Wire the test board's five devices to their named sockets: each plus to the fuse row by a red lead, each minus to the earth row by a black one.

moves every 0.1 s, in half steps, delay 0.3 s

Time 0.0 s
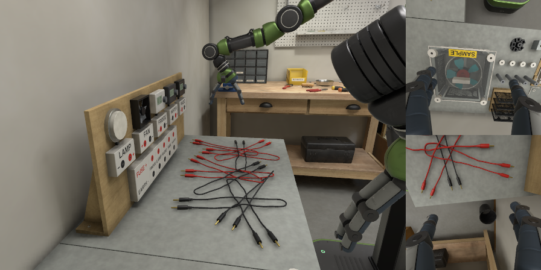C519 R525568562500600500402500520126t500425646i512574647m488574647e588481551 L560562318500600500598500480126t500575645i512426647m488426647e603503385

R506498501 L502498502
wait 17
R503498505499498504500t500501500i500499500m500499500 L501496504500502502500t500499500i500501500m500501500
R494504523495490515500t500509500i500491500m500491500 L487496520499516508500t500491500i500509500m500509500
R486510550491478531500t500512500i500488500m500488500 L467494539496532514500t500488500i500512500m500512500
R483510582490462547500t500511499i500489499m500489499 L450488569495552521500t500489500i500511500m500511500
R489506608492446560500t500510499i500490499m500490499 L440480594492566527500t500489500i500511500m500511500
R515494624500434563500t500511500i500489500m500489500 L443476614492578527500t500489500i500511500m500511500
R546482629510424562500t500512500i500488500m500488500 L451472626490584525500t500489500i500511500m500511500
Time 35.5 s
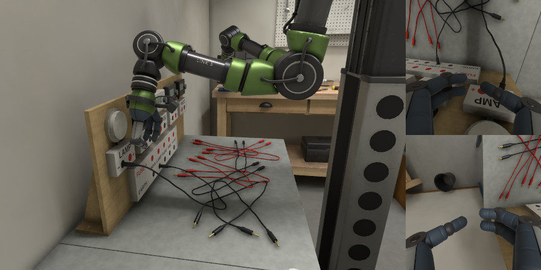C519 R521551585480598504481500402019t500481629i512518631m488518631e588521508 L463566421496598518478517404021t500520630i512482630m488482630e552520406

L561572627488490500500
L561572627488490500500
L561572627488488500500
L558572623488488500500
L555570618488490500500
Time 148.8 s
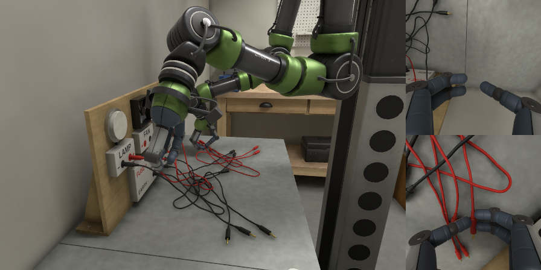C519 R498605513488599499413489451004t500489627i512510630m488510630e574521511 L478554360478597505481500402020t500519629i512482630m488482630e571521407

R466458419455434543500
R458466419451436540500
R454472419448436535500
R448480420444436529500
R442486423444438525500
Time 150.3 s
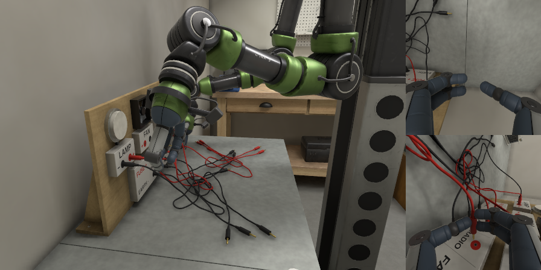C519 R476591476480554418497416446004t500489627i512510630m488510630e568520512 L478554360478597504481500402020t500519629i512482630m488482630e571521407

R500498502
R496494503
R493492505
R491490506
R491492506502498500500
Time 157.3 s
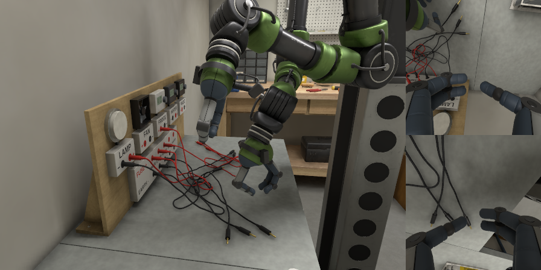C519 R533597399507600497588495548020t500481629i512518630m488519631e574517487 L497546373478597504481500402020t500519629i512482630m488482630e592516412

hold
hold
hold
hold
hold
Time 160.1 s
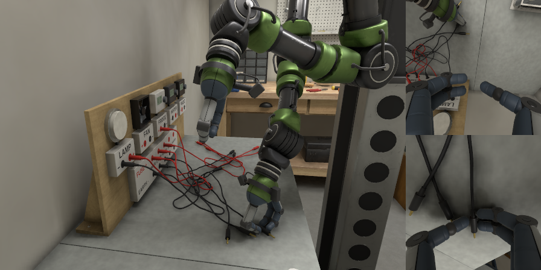C519 R532615390502600493579503561010t500486629i512513630m488512631e570511472 L497546373478597505481500402020t500519629i512482630m488482630e592516412

Rt500503499i500498499m500497498
Rt500507496i500496497m500494496
Rt500511493i500494496m500491495
Rt500509495i500494497
hold
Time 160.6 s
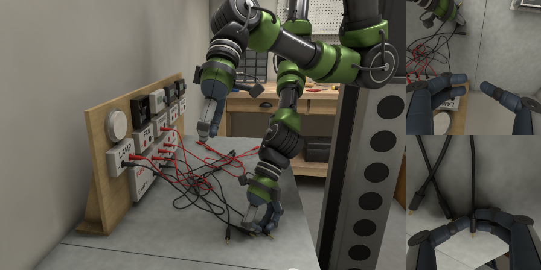C519 R533615390502600493579503561006t500487628i512510629m488510631e570511472 L497546373478597505481500402020t500519629i512482630m488482630e592516412

hold
R502490508500502500500
R504472511500504500500
R509448525502516498500
R516426540503528495500
R525414566504544491500
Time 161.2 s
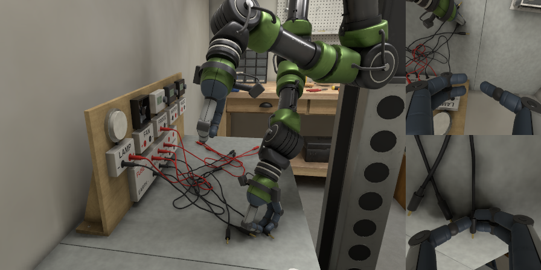C519 R533615391502600493579503561004t500488627i512510629m488510630e570512474 L497546373478597505481500402020t500519629i512482630m488482630e592516412

R530410590506554487500
R527416611505562485500
R520426624505566483500
R508440635503568483500
R497454641501568484500
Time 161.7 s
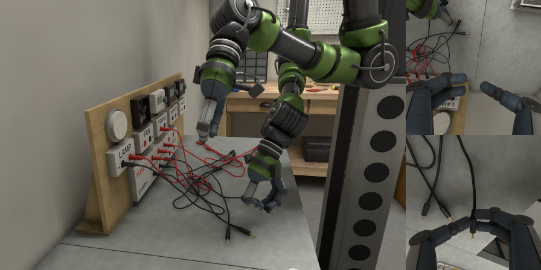C519 R536600402505600494592497539004t500489627i512510629m488510630e577519492 L497546373478597505481500402020t500519629i512482630m488482630e592516412

R489464645501568484500
R484470648499568484500
R482474648497568484500
R480476649497568484500
R471482646495568485500
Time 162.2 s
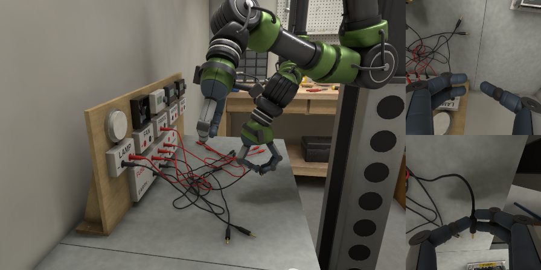C519 R537589429514599490599486494004t500489627i512510629m488510630e584521512 L497546373478597505481500402020t500519629i512482630m488482630e592516412

R462490644493568485500
R452502640491568487500
R441510636492568489500
R434518633490566490500
R427522630488566492500
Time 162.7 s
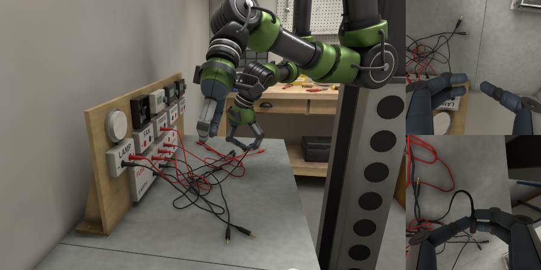C519 R531585458517596478583474451004t500489627i512510629m488510630e596520524 L497546373478597505481500402020t500519629i512482630m488482630e592516412

R420528623488566492500
R409532611489568494500
R395538588487568494500
R381544562487568496500
R371550537485568499500
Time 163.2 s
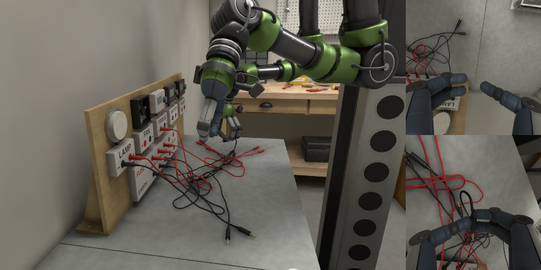C519 R517589484511592463550463422004t500489627i512510629m488510630e600520516 L497546373478597504481500402020t500519629i512482630m488482630e592516412

R369554519486566501500
R381554507488556500500
R398550497492542502500
R423542492496526501500
R444534493
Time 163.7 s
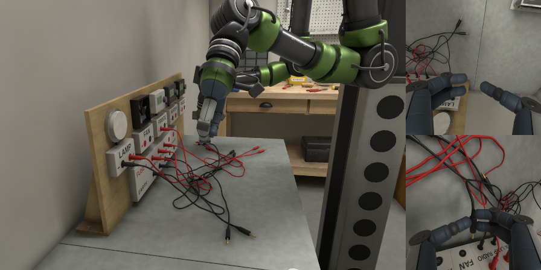C519 R492598493493588452509453412004t500488627i512510629m488510630e579521511 L497546374478597504481500402020t500519629i512482630m488482630e592516412

R468520494
hold
hold
hold
hold
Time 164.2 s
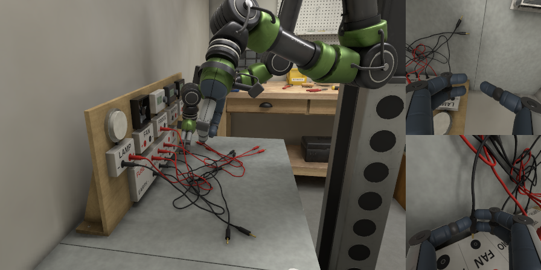C519 R478606492486586451496450413004t500488627i512510629m488510630e566519510 L497546373478597504481500402020t500519629i512482630m488482630e592516412

R500498500t500508496i500493496
R498494498500500502500
R493490497
R491488498
R489492498
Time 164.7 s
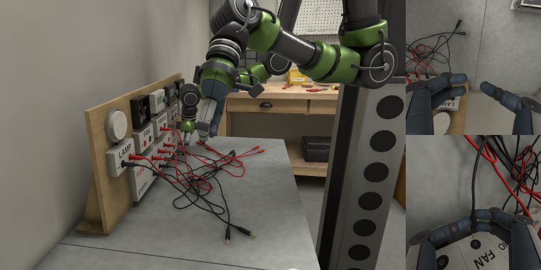C519 R478606492485586451496450413004t500488628i512510629m488510630e566519510 L497546373478597504481500402020t500519629i512482630m488482630e592516412

R490496500
R490500500
R490502500
R490504500
R492504500
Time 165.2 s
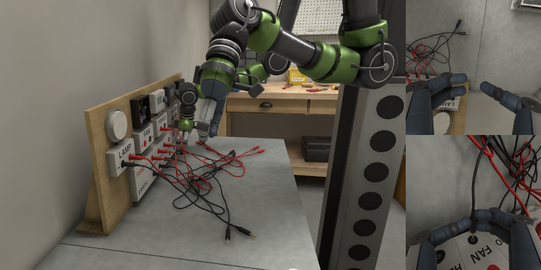C519 R475605492485586452496451413004t500488628i512510629m488510630e564519510 L497546373478597504481500402020t500519629i512482630m488482630e592516412

R492504500
R492500500500500502500
R492500502
R492500502501502504500
R492500502
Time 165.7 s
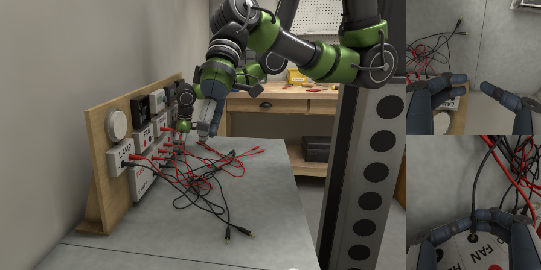C519 R473606492485586452496451413004t500488628i512510629m488510630e562518510 L497546373478597504481500402020t500519629i512482630m488482630e592516412

R502498500500500500500
R502498500500500500500
hold
hold
hold
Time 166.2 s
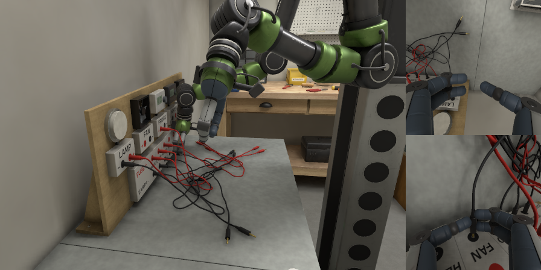C519 R473606492484586452496451413004t500488628i512510629m488510630e561518510 L497546373478597504481500402020t500519629i512482630m488482630e592516412

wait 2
R498500500498500502500t500513492i500490494m500488493
R494498501499502504500t500515490i500488493m500487492
R490498502499504504500m500486492
R486496503501504506500i500487493
R482496503501504506500t500514491
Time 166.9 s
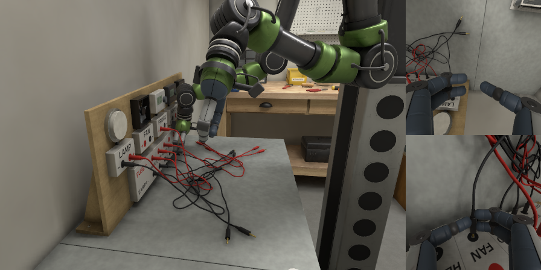C519 R473606492483586452496451413004t500489628i512510629m488510630e562518510 L497546373478597504481500402020t500519629i512482630m488482630e592516412

R480496504502504508500
R480498504502506508500
R480496504502506510500
R474496505
R471496506
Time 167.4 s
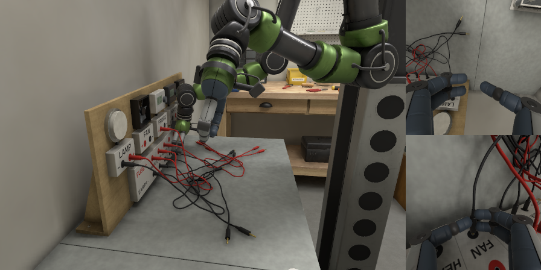C519 R471606492479586453496451413003t500490627i512510629m488510630e562518510 L497546373478597504481500402020t500519629i512482630m488482630e592516412

R469496506499502504500t500515490i500488493
hold
hold
hold
hold
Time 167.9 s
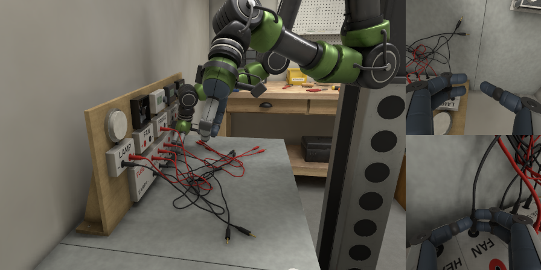C519 R470606492475585454495451413003t500490627i512510629m488510630e562519510 L498546373478597505481500402020t500519629i512482630m488482630e592516412

hold
Rt500515490i500486493m500484491
R472494503t500515489i500486492m500483490
hold
hold
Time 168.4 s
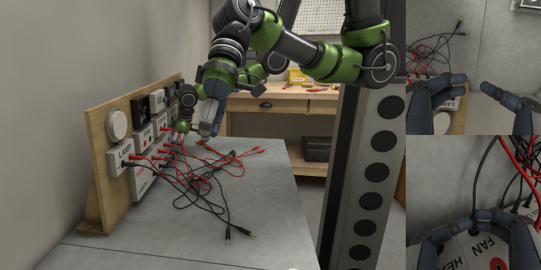C519 R470606493475585454495451413003t500491627i512511629m488510631e562519510 L498546373478597505481500402020t500519629i512482630m488482630e592516412

R478496502
hold
hold
hold
hold
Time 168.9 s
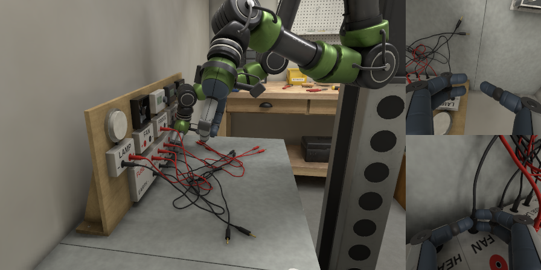C519 R469605493475585454495451413002t500491626i512511629m488510631e562518510 L498546373478597505481500402020t500519629i512482630m488482630e592516412

R488496500t500512492i500489494m500487492
R496496499t500504498i500496499m500495498
R498496498t500499500i500501500m500501500
R500494498t500498500i500502500m500502500
R507484505t500498500i500503500m500503500
R520468510500502500500t500497500i500504500m500504500
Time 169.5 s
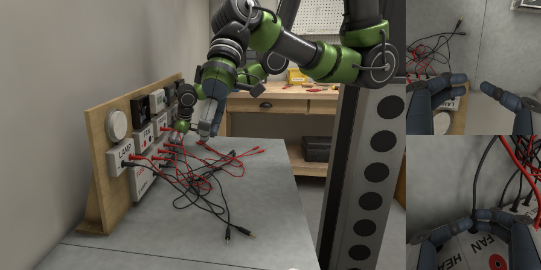C519 R469605493474585454495451413005t500489627i512511630m488511631e563519510 L497546373478597504481500402020t500519629i512482630m488482630e592516412

R544450518504510497500t500494501i500505500m500506499
R567438520505524495500t500495502
R592430515508542490500t500496502i500502501m500503500
R611430505508556486500
R625440482509566484500
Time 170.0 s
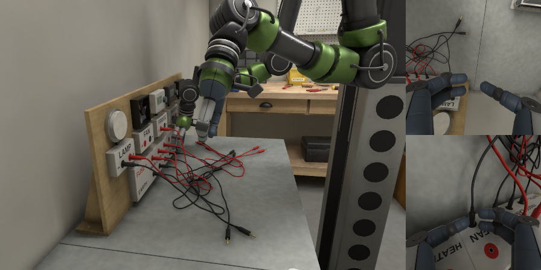C519 R474599495473586456491452413016t500483628i512517630m488516630e571520511 L497546373478598504481500402020t500519629i512482630m488482630e592516412

R629452461507570482500t500499501
R626466443507568482500
R618476435504564481500
R602486436503556483500
R583490445501546485500
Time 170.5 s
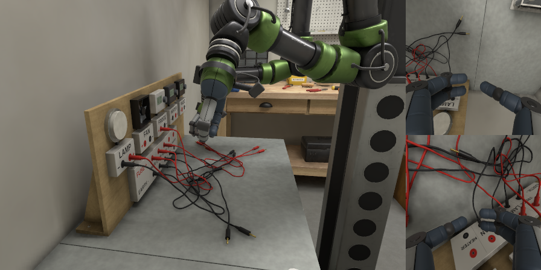C519 R497587491466591474450460423019t500481629i512518631m488518631e590521513 L497546373478597504481500402020t500519629i512482630m488482630e592516412

R554494463500530490500
R529498480499516494500
hold
hold
hold
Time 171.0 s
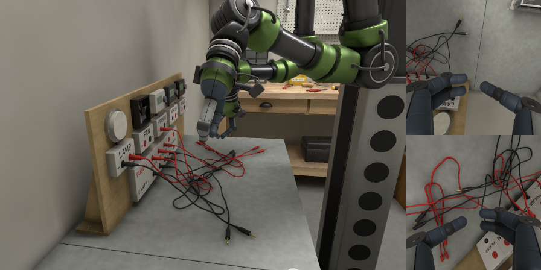C519 R512585482468594486427466441020t500481630i512518631m488518631e594520517 L497546373478597504481500402020t500519629i512482630m488482630e592516412

hold
R514504510500516500500
R530508521498532500500
R549514533498552498500
R561516541497566496500
R568520548498578490500
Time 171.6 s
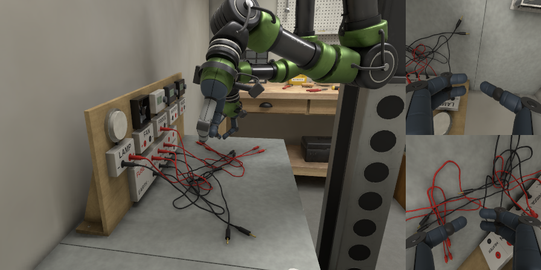C519 R514586483468594487422466447020t500481630i512518631m488518631e596520517 L497546373478597504481500402020t500519629i512482630m488482630e592516412

R571520550497584486500
R571522551497586482500
R571522551496586478500
R571522551495586476500
R571520551493584475500
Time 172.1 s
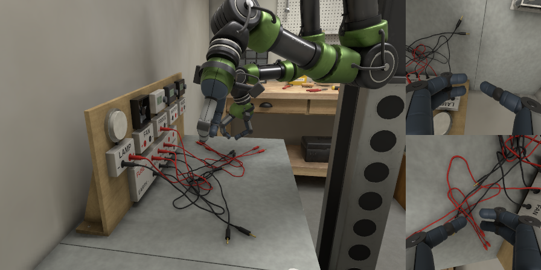C519 R527590492471596502404471494020t500481630i512518631m488518631e606518520 L497546374478597504481500402020t500519629i512482630m488482630e592516412

R573522553491584473500
R574522555489584474500
R572522555487582476500
R567522552488578480500
R560520546489568484500
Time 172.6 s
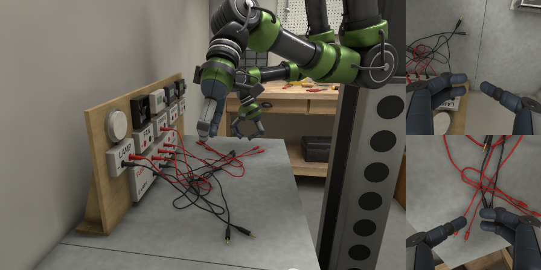C519 R542594503492599508415489551020t500481630i512518631m488518631e614516514 L497546374478597504481500402020t500519629i512482630m488482630e592516412

R550518535490556490500
R533512522493536493500
hold
hold
hold
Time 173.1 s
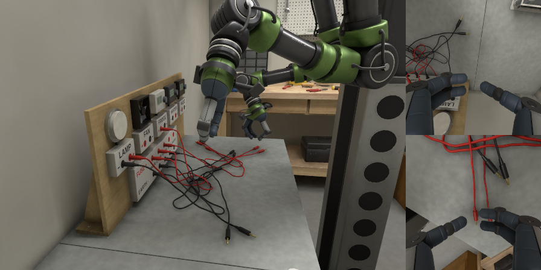C519 R553598512505600500446503584020t500481630i512518631m488518631e618514501 L497546373478597504481500402020t500519629i512482630m488482630e592516412

hold
R505516505502494500500
R510532510502488502500
R517550515502482500500
R519560517500478500500
R517562515500480500500
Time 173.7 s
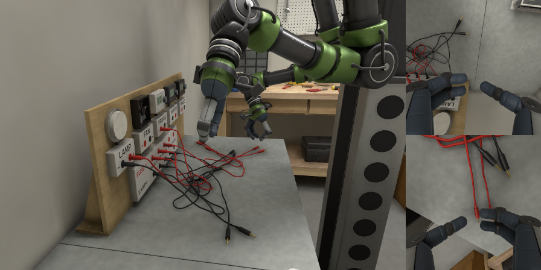C519 R554599513506600500447503585020t500481630i512518631m488518631e617514500 L497546374478597504481500402020t500519629i512482630m488482630e592516412

R512558512500486500500
R505546507
R503536504
R502526500
R502520500
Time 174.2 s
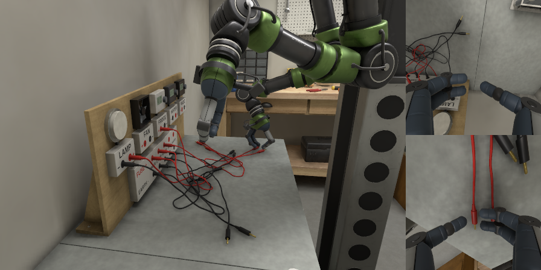C519 R557611515506600501437503577020t500481630i512518631m488518631e613516500 L497546374478597504481500402020t500519629i512482630m488482630e592516412

R502518498500498500500m500502502
Rm500503503
hold
Rm500503504
Rm500503505
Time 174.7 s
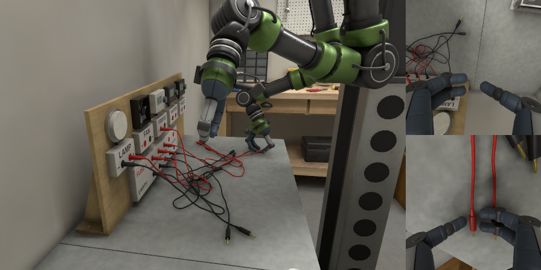C519 R557614516505600503436501577019t500481630i512518631m488516628e613516501 L497546373478597505481500402020t500519629i512482630m488482630e592516412

hold
R502508500m500504506
R502498500m500504506
R504494497493502497500m500504506
R507498493493504497500m500504505
R508502490
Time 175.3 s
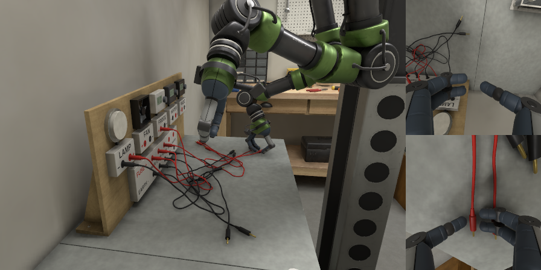C519 R557614516505600504436500577019t500481630i512518631m488517630e613516501 L497546373478597505481500402020t500519629i512482630m488482630e592516412

R510508488498504498500m500503501
R508510488m500502500
R508512490m500501500
R506514491m500499499
R505516495
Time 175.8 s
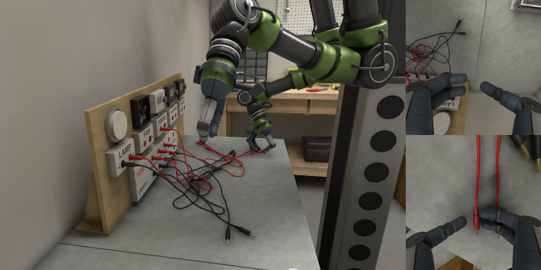C519 R559613514505600503438501578021t500481630i512518631m488521633e615515501 L497546373478597504481500402020t500519629i512482630m488482630e592516412

R503518495m500498499
hold
R500514500m500500501
Rm500502502
Rm500501500
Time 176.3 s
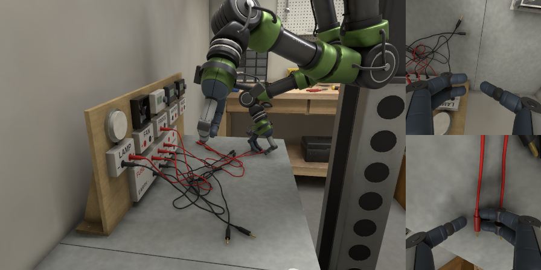C519 R560615513505600503438500578018t500482629i512518631m488516630e616515501 L497546373478597505481500402020t500519629i512482630m488482630e592516412

Rt500499502i500501501
hold
Rt500502502i500497501m500496500
Rt500503501i500496501m500495500
Rt500504501m500495500
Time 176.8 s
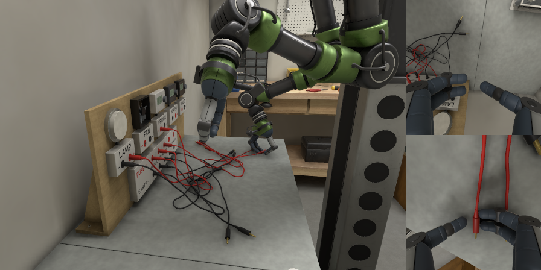C519 R560615513506600501438503578019t500481628i512517630m488518631e615515501 L497546373478597505481500402020t500519629i512482630m488482630e592516412

Rt500504501i500496501m500495500
Ri500496501m500495500
Rt500503501i500496501m500495500
Rt500499501i500496501m500499500
Rt500501500i500499500m500499499
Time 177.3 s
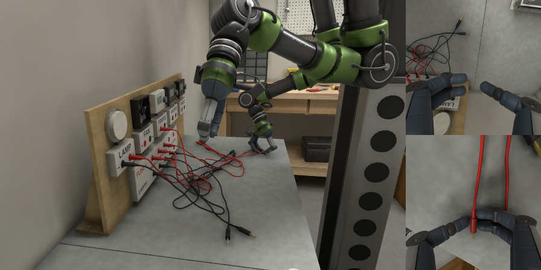C519 R559615513506600501438503578009t500486628i512512630m488511631e614515501 L497546373478597505481500402020t500519629i512482630m488482630e592516412

Rt500505497i500498498m500496497
Rt500509495i500495497m500493496
Rt500509495i500494497m500492496
Rt500508496
Rt500507497
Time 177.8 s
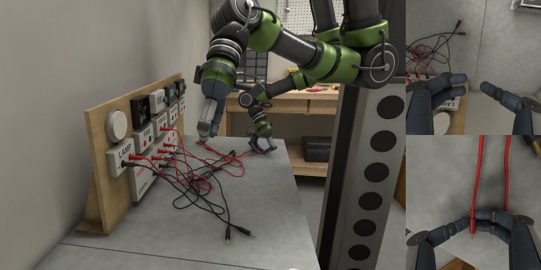C519 R559615513506600501438502578005t500487627i512510629m488510630e614515501 L497546373478597504481500402020t500519629i512482630m488482630e592516412

Rm500493497
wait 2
R500490500
R498474498500496500500
R485454499500482500500
R471438497503464504500
R453430497506446511500
R438428496508432521500
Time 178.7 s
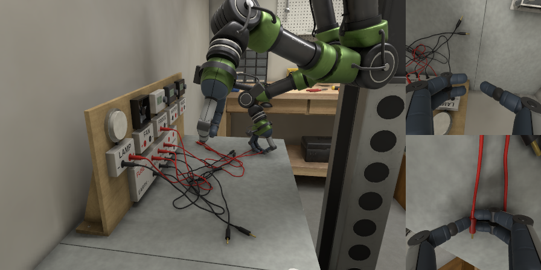C519 R559613513506600502437502578005t500488627i512510629m488509630e615515501 L497546374478597504481500402020t500519629i512482630m488482630e592516412

R427430494509424527500t500507497i500494498m500492496
R425434492510420531500
R421440491510420533500
R420446489510418531500t500507497i500494497m500490495
R418452487511418526500
